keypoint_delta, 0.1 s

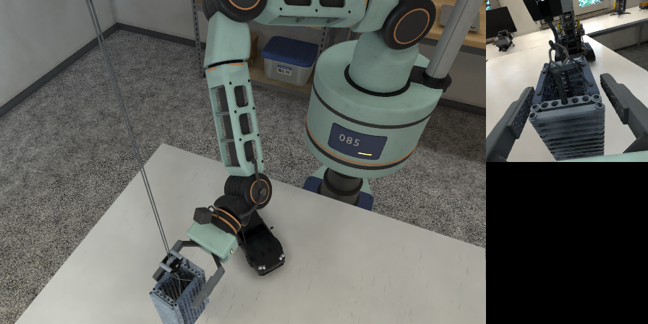R -115 629 263, -55 17 -82, -83 0 55, 80. Camera 1614, 0 74 67, 100 0 0

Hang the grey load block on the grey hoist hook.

R510500516
